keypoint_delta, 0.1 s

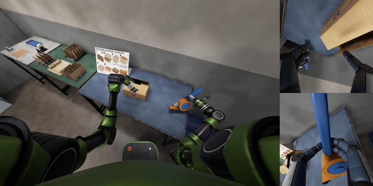R 438 698 405, -4 60 80, 74 55 -38, 16, tips 0 -16 144, 12 17 147, -12 18 147. L -48 645 489, 57 82 9, -26 7 96, 88, tips 0 53 145, 12 -52 147, -12 -52 147. Base. Head 0 57. Camera 889, 0 84 54, 100 0 0

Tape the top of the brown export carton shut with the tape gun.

R501499500511510494488493505t500519491i500481492m500478489 L501500500498501505500500496t500500501i500500500m500500500 B509547462 E501500
